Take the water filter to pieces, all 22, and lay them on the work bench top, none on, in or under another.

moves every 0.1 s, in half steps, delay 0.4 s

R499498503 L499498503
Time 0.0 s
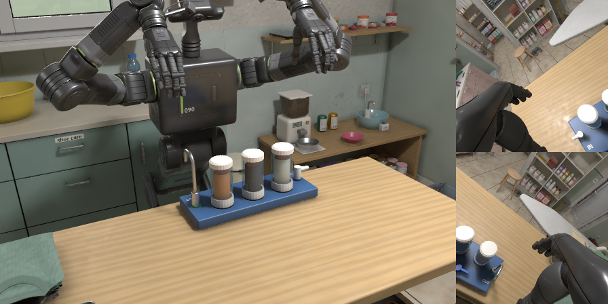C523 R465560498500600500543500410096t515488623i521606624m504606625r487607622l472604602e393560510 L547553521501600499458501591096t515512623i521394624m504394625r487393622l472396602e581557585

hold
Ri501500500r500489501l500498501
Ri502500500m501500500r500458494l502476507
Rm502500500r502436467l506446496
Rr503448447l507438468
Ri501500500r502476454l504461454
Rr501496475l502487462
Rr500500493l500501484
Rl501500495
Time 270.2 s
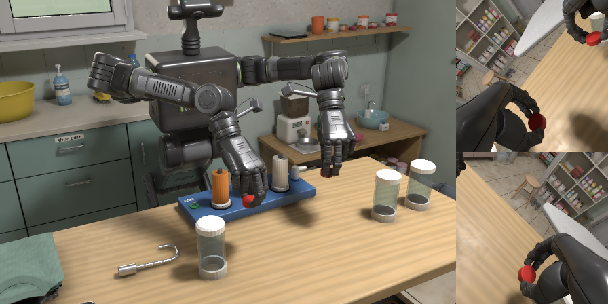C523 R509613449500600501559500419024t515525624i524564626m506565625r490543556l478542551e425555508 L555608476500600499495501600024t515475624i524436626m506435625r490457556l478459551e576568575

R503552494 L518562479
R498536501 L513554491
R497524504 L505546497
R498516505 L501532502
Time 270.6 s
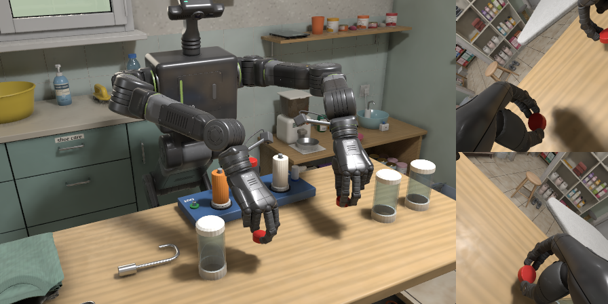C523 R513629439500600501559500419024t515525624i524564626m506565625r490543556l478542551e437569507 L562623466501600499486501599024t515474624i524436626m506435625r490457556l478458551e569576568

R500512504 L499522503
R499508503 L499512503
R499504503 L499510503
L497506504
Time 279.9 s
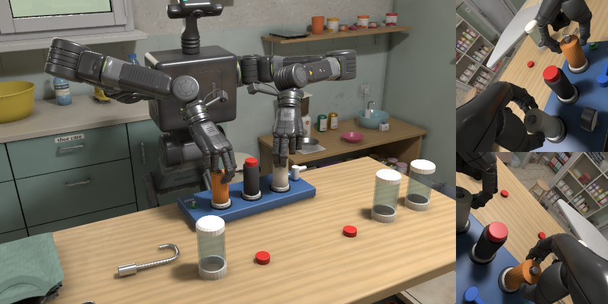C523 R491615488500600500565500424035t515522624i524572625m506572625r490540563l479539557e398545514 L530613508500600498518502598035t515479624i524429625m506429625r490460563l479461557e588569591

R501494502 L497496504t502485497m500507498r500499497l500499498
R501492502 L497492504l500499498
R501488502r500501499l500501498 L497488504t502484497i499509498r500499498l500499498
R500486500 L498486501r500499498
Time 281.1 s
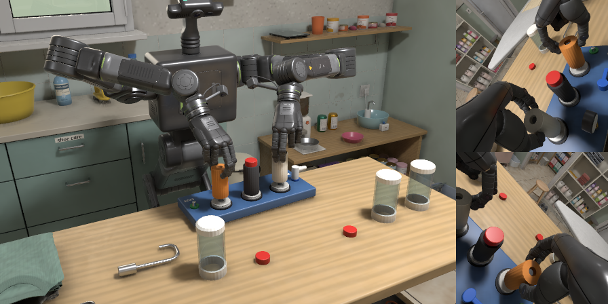C523 R491611487500600500565500424034t515521624i524571625m506571625r490542556l478541551e397544514 L529609508500600498518502598035t515479624i524429625m506430625r490457556l478458551e587567590

R501480502 L499480503
R501470502 L499470503
R499468503 L499466503
R498462501 L499462503
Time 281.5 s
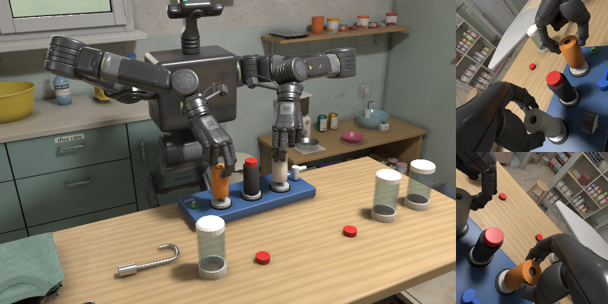C523 R491611487500600500565500424034t515521624i524571625m506571625r490542556l478542551e397544514 L529609508500600498518502598035t515479624i525429626m506430625r489457556l478458551e587567590

R498458501 L500460504
R499452503 L500456504
R497450504 L501452502
R497448504e498480513 L498452501e491474496
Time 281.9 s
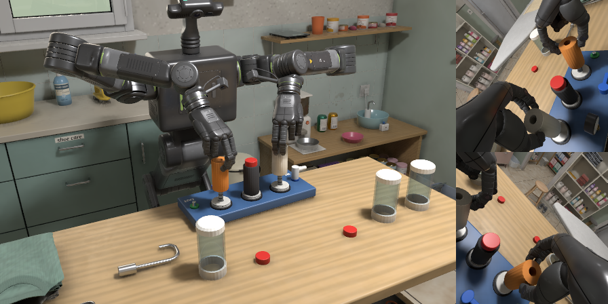C523 R491606487500600500565500424034t515521624i524571625m506571625r490542556l478542551e397542515 L529603508500600498518502598035t515479624i525429626m506430625r489457556l478458551e587565590

R496452500 L496450500
R499456498 L496454502
R500460500 L499458503
R501474502 L499474503
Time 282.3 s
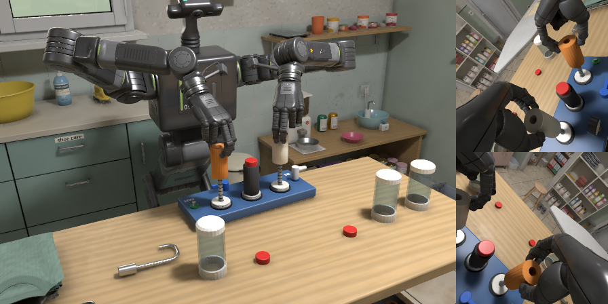C523 R491596487500600500565500424034t515521624i524571625m506571625r490542556l478542551e396539517 L529595508500600498518502598035t515479624i525429626m506430625r489457556l478458551e586562590

hold
hold
hold
hold
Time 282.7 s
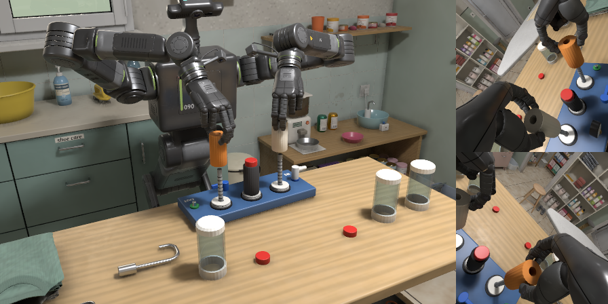C523 R491588487500600500565500424034t515521624i524571625m506571625r490542556l478542551e396536519 L529586508500600498518502598035t515479624i525429626m506430625r489457556l478458551e585558590

R505498493500502500500 L510498493500496500500
R514498479t503517496r500501499 L522496481500492500500
R520498466500504500500 L534496470500488500500
R523496458500504500500 L543496463500484500500
R527496444500506500500e542504489 L554498453499480498500e490496485
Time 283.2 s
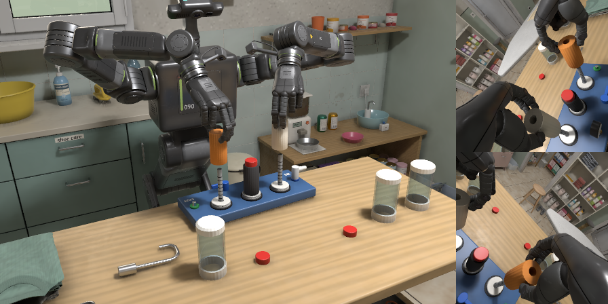C523 R491588487500600500565500424034t515521624i524571625m506571625r490542556l478542551e396536519 L529586508500600498518502598035t515479624i525429626m506430625r489457556l478458551e584557590

R533500434499506498500 L562502446499476498500
R533522432499506498500 L565516444500476500500
R530546438499506498500t500517496m500492498 L563538448500478500500
R524566448 L552558453499482498500
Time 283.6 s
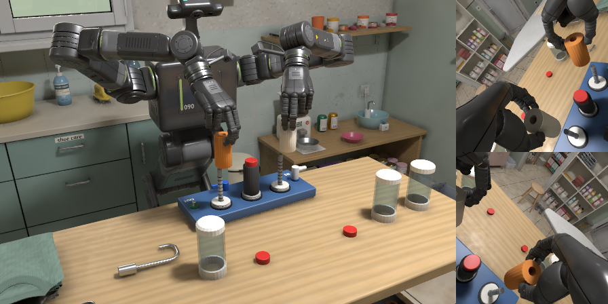C523 R494588480500600500564500423034t517521624i524571625m506571625r490543556l478542551e401537517 L535586502500600499510501599035t515479624i525429626m506430625r489457556l478458551e583557588

R519574460498502501500 L543570463499486498500e496530484
R517578468498502501500 L533578468497490499500
R515578474 L529580473497490499500t503482496i498510498m500508497
R513576482499502498500 L523578479500492500500
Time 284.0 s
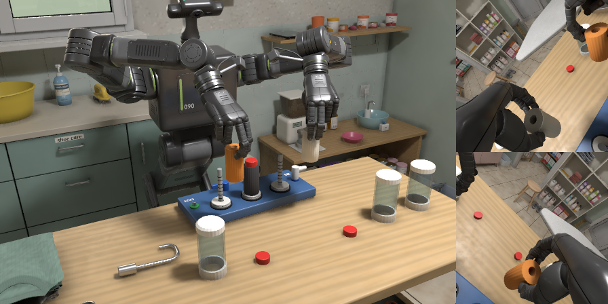C523 R501592467501600501560500420034t517521624i524571625m506571625r490543556l478542551e411541514 L548590490500600499494501600035t515479624i525429626m506430625r489457556l478458551e581559584

R509572488 L517574486500494500500
R506560494e517524493 L508564493e500528496
R502548499 L498552501
R499530498 L496536502
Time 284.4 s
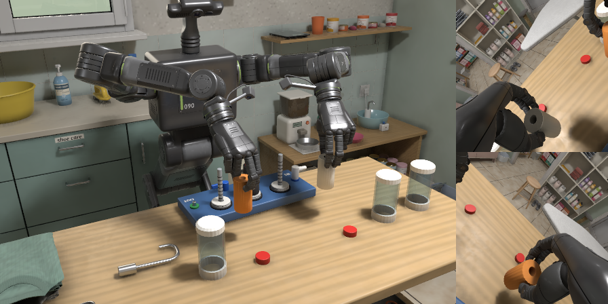C523 R505608459500600500559500419034t516522624i524571625m506571625r490543556l478542551e417549510 L556605483501600499486501599035t515479624i524429626m506430625r489457556l478458551e580566581

R497522499 L497524504
R497512499 L497516504
R496508502 L497512504
R496504502 L498506501
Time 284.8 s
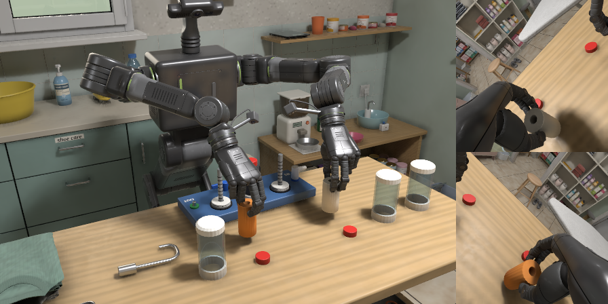C523 R507621457500600500559500419034t516522624i524571625m506571625r490543556l478542551e420554508 L558619481501600499483501599035t516479624i524429626m506430625r489457556l478458551e580572580

hold
L498500501
hold
hold
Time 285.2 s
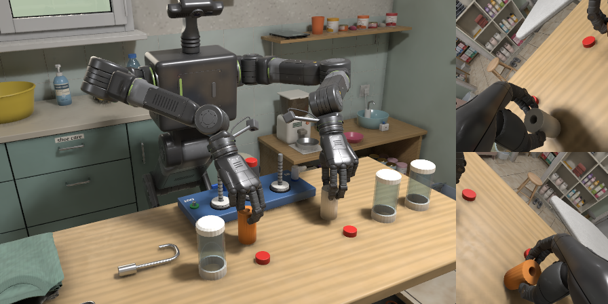C523 R506625457501600500559500419034t516522624i524571625m506571625r490543556l478542551e421556507 L557624481501600499483501599035t516479624i524429626m506430625r489457556l478458551e581574580

R498500501
R498502501t500513498i499493499m500494498 Lt500486497i499507498m500506498
Rt500504499i500498499m500498499 Lt500495499i500503499m500502499
Rt500499500i500501500m500501500 Lt500501500i500499500m500499500
Rt500499500i500502500 Lt500501500i500499500m500499500
Rt500499500i500502500m500502500 Lt500502500i500498500m500498500
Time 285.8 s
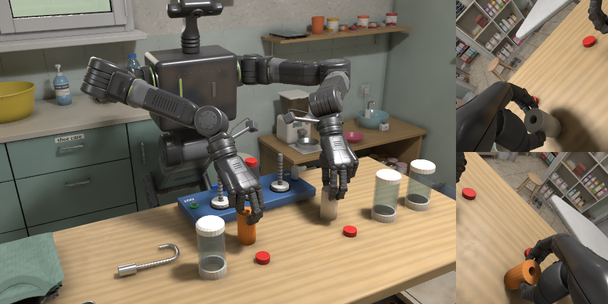C523 R506625457501600500559500419034t516522624i524571625m506571625r490543556l478542551e420556507 L558624481501600499483501599035t516479624i524429626m506430625r489457556l478458551e580575580

Rt500498500i500502500m500503500 Lt500502500i500497500m500497500
Rt500495500i500506500m500507500r500499501l500499501 Lt500505500i500493500m500493500r500501501l500501501
Rt500492500i500508500m500508500r500499502 Lt500507500i500492500m500491500r500501502l500500503
Rt500495500r500498506l500499504 Lt499505500r500502506l500501504
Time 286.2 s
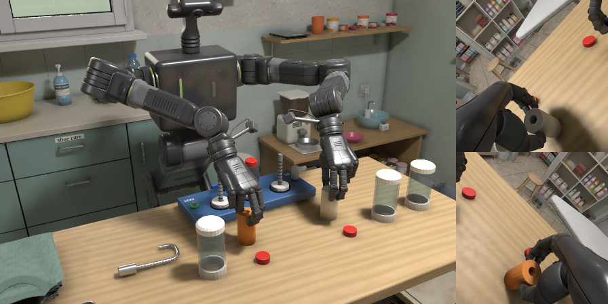C523 R506626457501600500559500419038t516519624i524573625m506572625r490543556l478542551e420557507 L558624481501600499483501599038t516481624i524428625m506429625r489457556l478458551e580575580

Rr500499504l501499504 Lr500501504l501502506
Rl501499506 Li499499500r501503504
Ri499500500r500498503 Lr500501505l501501502
Rt499500500r500498503l500499504 Ll500500502
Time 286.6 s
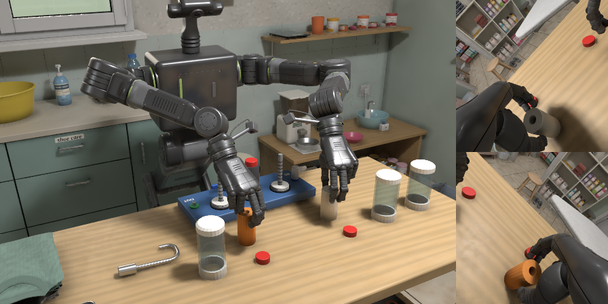C523 R506626457501600500559500419051t516514624i524579625m506580625r490542557l478541552e420557507 L557624481501600499483501599051t516487624i524420625m506421625r490458557l478458553e580575580

Rr500499503l500500502
Rr500500502
Lr500500501
Rr500501501
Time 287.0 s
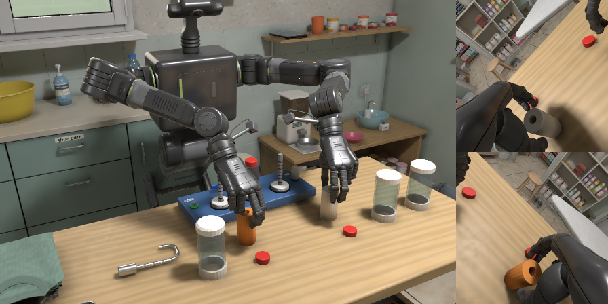C523 R506626457501600500559500419054t516513624i524581625m506581625r490540562l479539558e420557507 L557624481501600499483501599055t515488624i523419625m506419625r490461564l478460557e581575580

Rr500501501 Ll501501501
R501492502r500501501 L499490503
R500478500 L499478503
R500460500 L499460503
R498446501 L499446503
R490440503501502497500 L491436505500502500500e494468497
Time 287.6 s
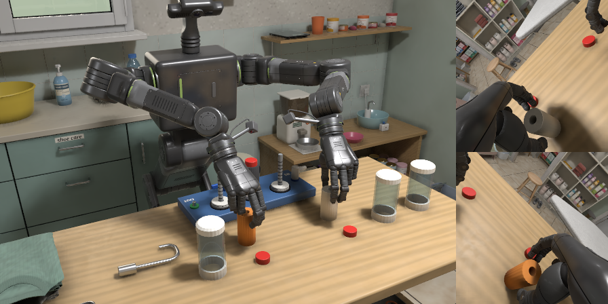C523 R506626457501600500559500419054t515512624i523581625m506581625r490540565l479539559e420557507 L558624481501600499483501599055t515488624i523419625m506419625r490460566l478461559e581575580

R476440506504504491500 L477432508500504500500
R462452509511506483500 L459436513500508500500t500497500i500501500m500501500
R452470508514508476500 L444442519500514500500t500492500i500504500m500503500r500499498l500500498
R448480510516508471500 L435448524500516500500t500498500i500501500m500501500r500499500l500500499
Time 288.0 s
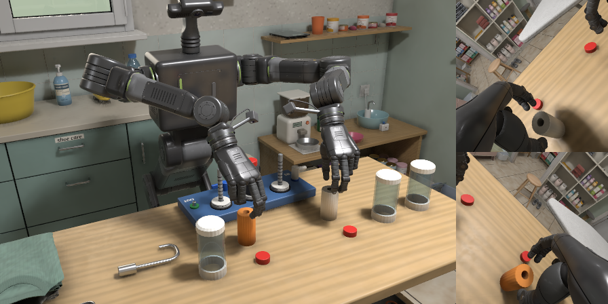C523 R506618456501600500559500419054t515512624i523581625m506581625r490540566l479539559e420554508 L558616481501600499483501599055t515488624i523419625m506419625r490460566l479461560e580572580

R448484513518510470500 L433454527500516500500t500493499i500504499m500504499r500500499
R447484515518510470500t500503500i500499500m500499500 L431460528500514500500t500501500i500501500m500501500r500500501l500500501
R447486515518510470500t501508499i500496500m500496499r500500499l500500499 L427470528500514500500e490476494
R449488514516508471500t500501500i500499500m500499500r500500501l500500501e423524517 L424482528500512500500m500500501
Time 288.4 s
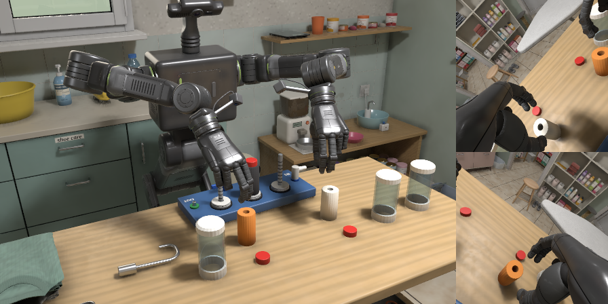C523 R499610458514599507555498416054t515512624i523581625m506581625r490540566l479539559e409552509 L549604484501600498490502600049t515484625i523421625m506420625r490460565l479461559e580566580

R451490515516508471500t500506500i500497500m500497500r500500499l501500500 L422494524502508499500t500501500e483488486
R458484518515508469500t500499500r500500501 L422492524500508500500
R461506525519508472500t500503500 L424510532503508501500i500501500
R473500526517504468500t500508499i500495500m500496499r500500498l500500498 L428502530498508501500
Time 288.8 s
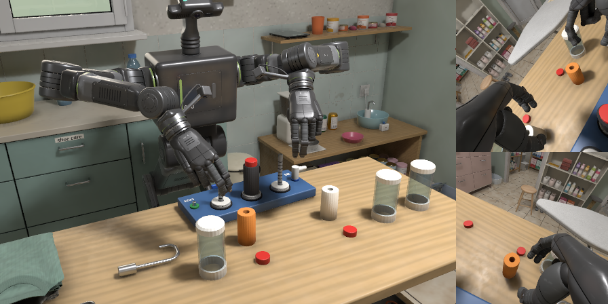C523 R489607461535592517548497412047t515517624i523579625m506579625r490540565l478539559e392557511 L535597489501600498500502600047t515483624i523422625m506422625r490460566l478461559e578561580

R481506528517500468500t500501500i500499500m500499500r500500501l500500501 L429510529500508500500
R485512531517500468500t500505500i500497500m500497500r500500499l500500499 L444524523501506502500
R488516532514500467500t500498501i501500500m500501501r500500501l500500501 L470538512
R490518533514500467500t500504500i500497500m500498500r500500499 L489544506e500516496
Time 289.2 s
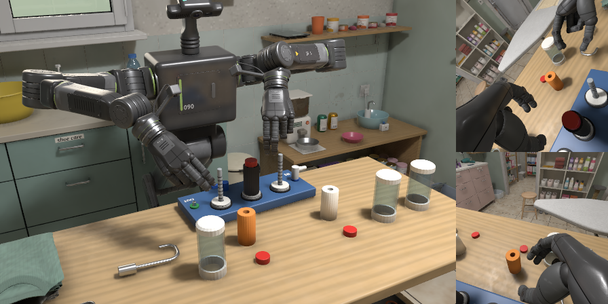C523 R482605465554580524543498410044t515518624i523577625m506577625r490540566l479539559e378563515 L519597494501600498506502600047t515484624i523422625m506422625r490460566l478461560e575559577

R494518535514500467500t500498500i500499500r500500501 L500538504
R494516535514500467500t500501500m500499500 L500522504
R495522537515500469500t500498500i500499500m500498500 L503512505
R499518532515500469500 L501500502
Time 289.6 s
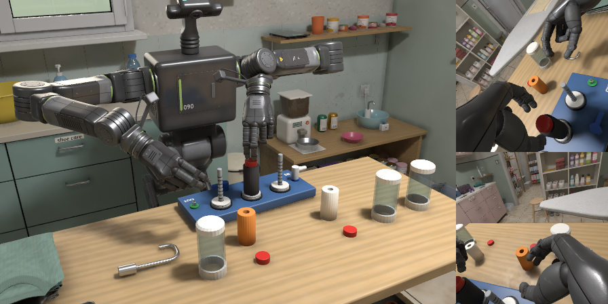C523 R479607471571563531542498409038t515522624i524575625m506575625r490540565l479539559e369571519 L510603498501600499509501600046t515484624i523423625m506422625r490460566l478461560e573560574

R504516532512500473500
R514516531508500482500e496554509
R528516530504500491500
R535516527
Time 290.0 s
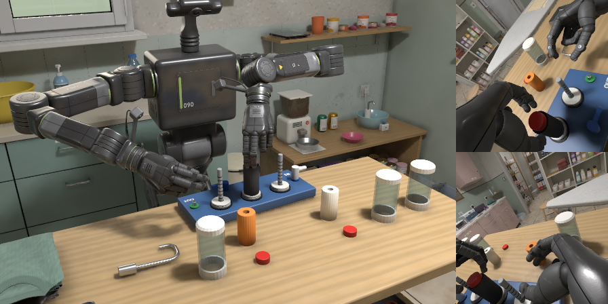C523 R478610477583542537542498409036t515522624i524573625m506573625r490540566l479539559e363581524 L509607498500600499509501600046t515484624i523423625m506422625r490460566l478461560e573562574

R534508520
R523506513 L502498504
R511502508
hold
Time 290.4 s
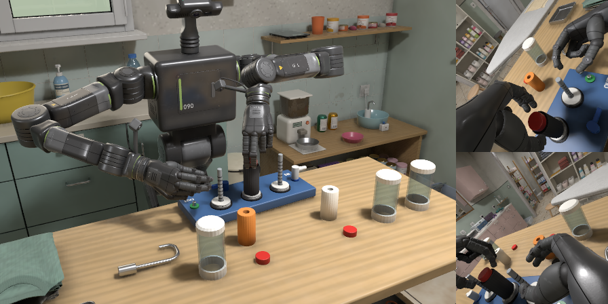C523 R482613483587531539541498409036t515521624i524572625m506572625r490540566l479539559e362591525 L509607498500600499509501600046t515484624i523423625m506422625r490460566l478461560e573563574

hold
hold
hold
R504498503 L504498503
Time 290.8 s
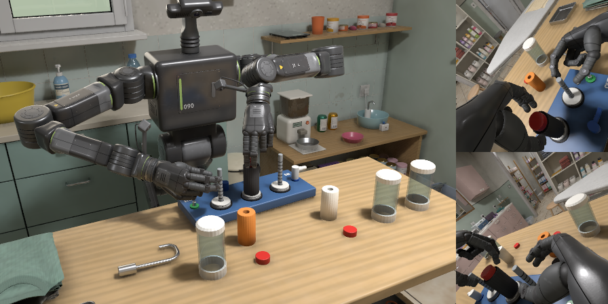C523 R486615485587531539541498409036t515521624i524572625m506572625r490540566l479539559e364591523 L510607498500600499509501600046t515484624i523423625m506422625r490460566l478461560e573563574

hold
L504498503
hold
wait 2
R507500508 L499498503
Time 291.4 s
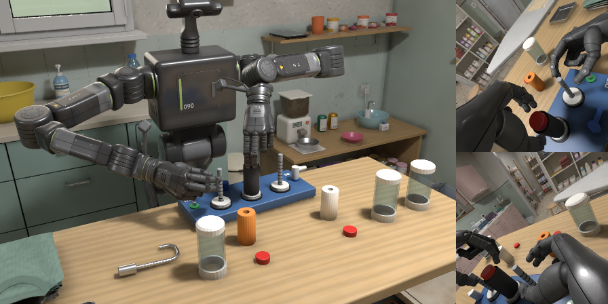C523 R486615485587531539541498409036t515521624i524572625m506572625r490540566l479539559e364591523 L510607498500600499509501600046t515484624i523423625m506422625r490460566l478461560e573563574

R513500511e505512497 L497498504
R518500513
R517500511
R515498510
R512502509
hold
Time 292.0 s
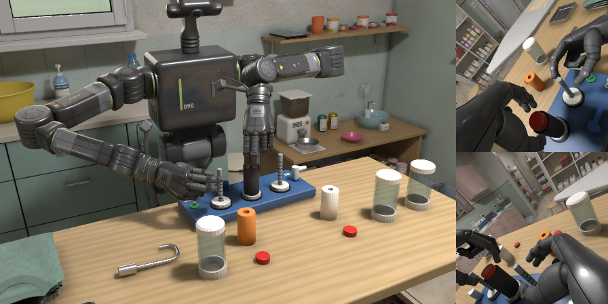C523 R487615486587531539541498409036t515521624i524572625m506572625r490540566l479539559e365591523 L510607498500600499509501600046t515484624i523423625m506422625r490460566l478461560e573563574

hold
hold
Rt500504500i500496500m500496500 Lt500495500i500505500m500505500
hold
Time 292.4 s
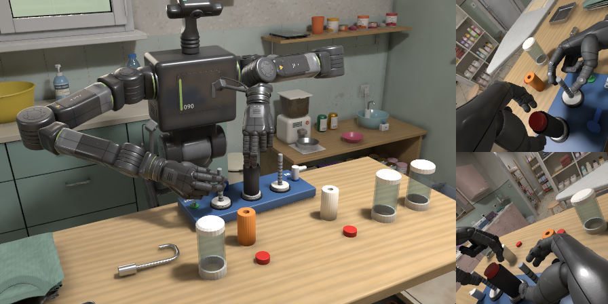C523 R490616487587531539541498409036t515521624i524572625m506572625r490540566l479539559e367591521 L510607498500600499509501600046t515484624i523423625m506422625r490460566l478461560e573563574

Rt500504500i500496500m500496500 Li500505500m500505500
Rt500504500i500496500m500496500 Lt500496500i500505500m500505500
Rt500504500i500496500m500496500 Lt500496500i500505500m500505500
Ri500495500m500496500 Lt500496500i500505500m500505500
Rt500504500i500495500m500496500 Lt500496500i500505500m500505500
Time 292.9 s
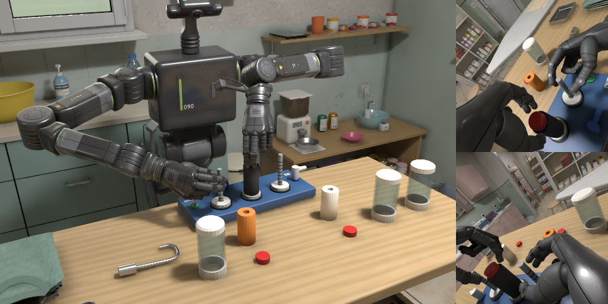C523 R490616487587531539541498409031t515524624i524569625m506570625r490540566l479539559e367591521 L509607498500600499509501600040t515481624i523426625m506426625r490460566l478461560e573563574

Rt500504500i500495500m500496500 Lt500496500i500505500m500505500
Ri500495500m500496500 Lt500501500i501500500m500506500
Rt500504500i500495500m500496500 Lt500495499i500502499m500502499
Rt500504500i500495500m500496500 Lt501487497i499506498m500504498r500500498l501499498
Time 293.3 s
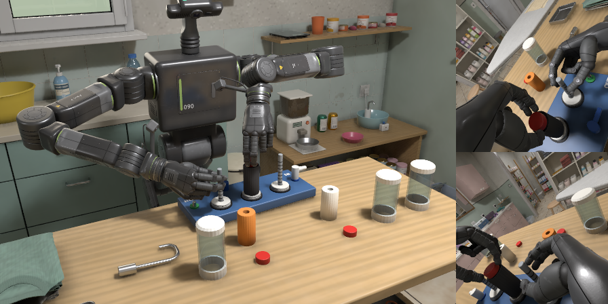C523 R490616487587531539541498409022t515528624i524565625m506565625r490540566l479539559e367591521 L510607498500600499509501600030t515476624i523432625m506431625r490460566l478461560e573563574

Rt500504500i500495500m500496500 Lt502479495i499509498m500506497r500500497
Rt499500500i500495500m500495500 Lt501485496i499507498m500506497l501499497
Rt500504499i499498499m500499499 Li499508498m499507497r500500497
Rt501513496i499495498m500496498r500500498l500500498 Lr500500497l501500498
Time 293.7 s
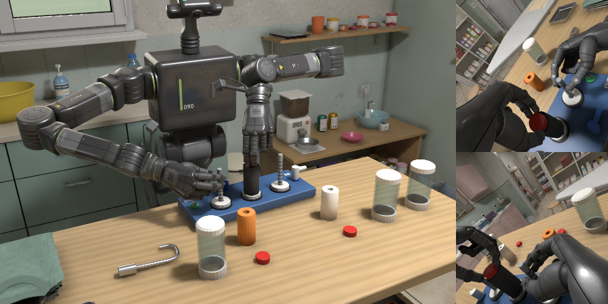C523 R490616487587531539541498409012t515532624i524559625m506560625r490540566l479539559e367591521 L510607498500600499509501600027t515477625i524434625m506435626r490460566l478461560e573563574

Rt502521492i498493496m500494496r500500497 Lt501485497l500500498
Rt502520492i498492496m500492496l501500497 Lt501485496r500500497l500500498
Rt502519493i498490496m499491496r500500497
Rm499490496r500500497l501501498 Lt501484496i499509498r500499497l500499498
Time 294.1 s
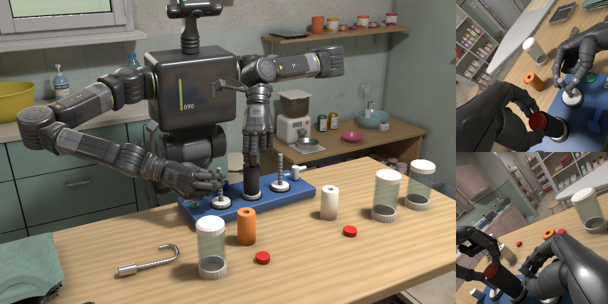C523 R490616487587531539541498409008t515532625i524555626m506557626r490540566l479539559e367591521 L510607498500600499509501600025t515474624i524434625m506435625r490460563l479460557e573563574

Rl500500498 Lm500508498r500499497l500499498
Rr500500497l500500498 Ll500499498
Lt501483495i498509497m500508497r500499498l500499498
R502494504r500501497l500501498 L501498502
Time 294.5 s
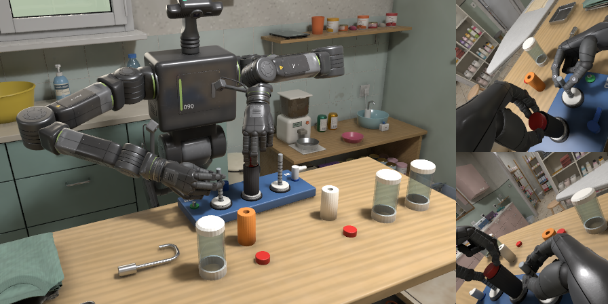C523 R490616487587531539541498409005t515536624i523555625m507558625r490540563l479539557e367591521 L510607498500600499509501600025t515474624i524434625m506435625r490460560l479460554e573563574

R501492502 L500496500t502482495i498510497r500499499
R501490502 L500492500m500508497r499498499
R501490502r500501498l500501498 L501490502
Lt502481495m500508497
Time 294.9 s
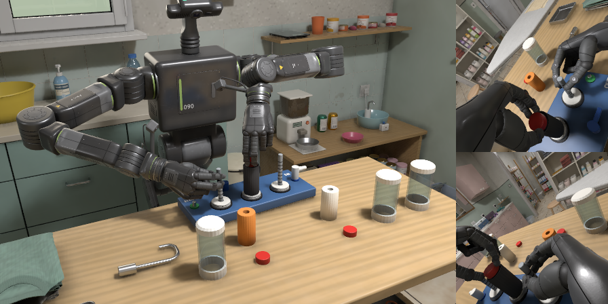C523 R490616487587531539541498409005t515536624i524555625m506557625r490540560l479540554e367591521 L510607498500600499509501600024t515474624i524435626m506435626r490459557l478459552e573563574

Lm500507497
Rr499501499 Lt502485495
hold
hold
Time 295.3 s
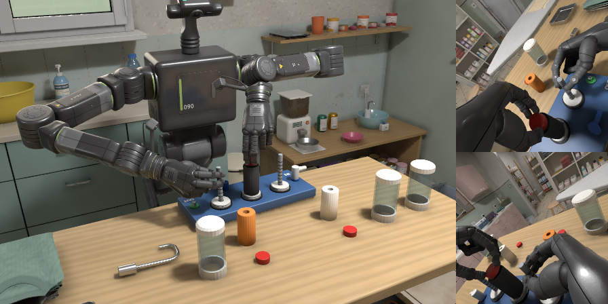C523 R490615487587531539541498409005t515536624i524555625m506557625r490541558l479541552e367590521 L509606498500600498509502600017t515469623i524437625m506437625r490457556l478458551e573563574

hold
R500492504t503525490i497488495m499488494r500501500 Lt501487496i499506498m500505497r500501501
R499486503t503526489i497487495m499487493 Lt501497499i499499500m500499499r501502503l500500502
R501482502 Lt500507501i500491501m500491501r500501505l501503505
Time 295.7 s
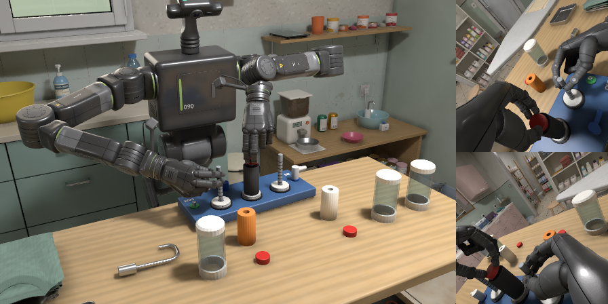C523 R490615487587531539541498409005t515536624i524555625m506557625r490542556l478542551e367590521 L509606498500600499509501600017t515469623i524437625m506437625r489457556l478458551e573563574

R504482503t503526489 Lt500512501i500489500m500489501r500502506l501503507
R504480503 L501504502t500514501i500490500m500490501r500501504l501502506
R501478502 L501508502t500512501i500495500r500500502e497496499
R501476502 L501508502t500507500m500499500r500500502
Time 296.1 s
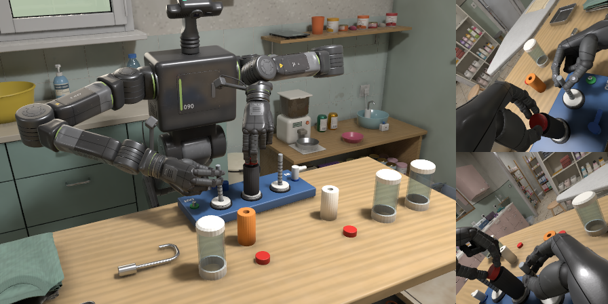C523 R490613487587531539541498409005t515536624i524555625m506557625r490543556l478542551e366589521 L509606498500600499509501600018t515469623i523436625m506436624r490458557l478458552e573563574

R499476503 L500504504t500500501r500500502l500500501
R500478504 L500504504t500497500r500500502
R499480503 L499502503r500500502
R501486502
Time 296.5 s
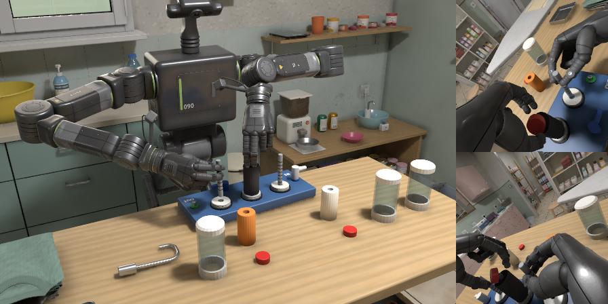C523 R490609487587531539541498409004t515536624i524554625m506557625r490543556l478542551e366586521 L510607497500600499509501600043t515483624i523425625m506425625r490459563l479461559e573563574

hold
hold
R502498504 Lt500497500i500503500m500503500
Lt500495500i500505500m500505500
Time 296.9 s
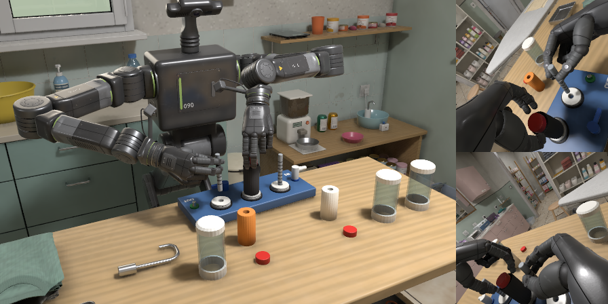C523 R490606487587531539541498409004t515536624i524554625m506557625r490543556l478542551e366583521 L509608498500600499509501600041t515482624i523425625m506426625r490459565l478461559e573563574

hold
Lt500496500i500505500m500505500
Lt500496500i500505500m500505500
Lt500496500i500505500m500505500
Lt500499500i500505500m500502500
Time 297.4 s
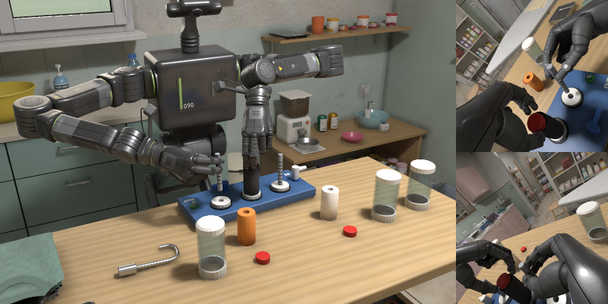C523 R490606487587531539541498409004t515536624i524554625m506557625r490543556l478542551e366583521 L509608498500600499509501600034t515478624i523429625m506429625r490459566l478461559e573563574

Lt500495499i500502499m500502499
Lt501484496i499506498m500507497r500500498l501500498
Lt502473491i499510496m500511495r500500497
Lt503471490i498513496m500513495l501500497
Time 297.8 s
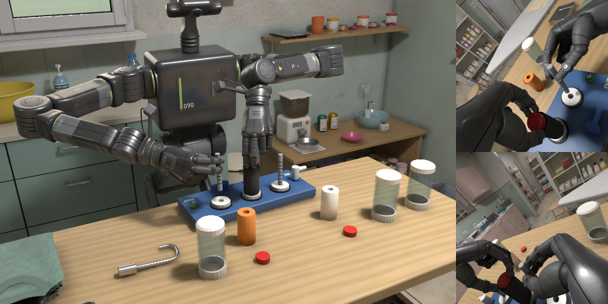C523 R490606487587531539541498409004t515536624i524554625m506557625r490543556l478542551e366583521 L509608498500600499509501600027t515476625i524434626m506434626r490459566l478461559e573563574

Li498514496m500514495r500500497l501500497
Lr500500497
Ll500500498
Lm499514494r500500497l500500498
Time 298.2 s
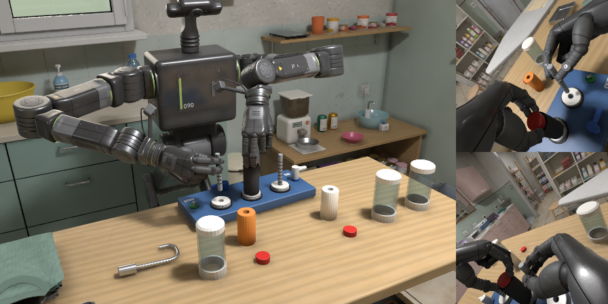C523 R490606487587531539541498409004t515536624i524554625m506557625r490543556l478542551e366583521 L509608498500600499509501600024t515473624i524434625m506434625r490459564l479461558e573563574

hold
Lr500499497l500499498
R499496503498500501500 L502496504
R496496500497500506500 L502494504
R488496495495500512500 L500492504r500499498l500499499
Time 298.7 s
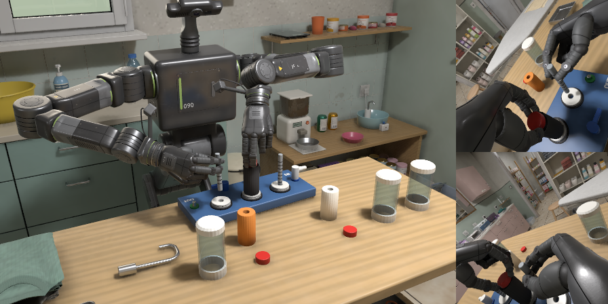C523 R490606487587531539541498409004t515536624i524554625m506557625r490543556l478542551e366583521 L509608498500600499509501600024t516473624i524435625m506434625r490459560l479461554e573563574

R484498491492500518500 L500490504
R477498487489500522500 L499492503
R474496485488500525500e496458505 Lr499499499l500499499
R471496484488500527500
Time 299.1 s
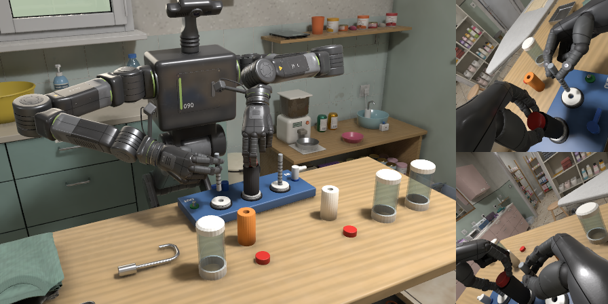C523 R489606486586534538541498409004t515536624i524554625m506557625r490543556l478542551e366582521 L509608498500600499509501600024t516473624i524435625m506434625r490459558l479460552e573562574

R473494483488500529500
R473494483487500530500
R473498480487500530500
R472500479486500528500
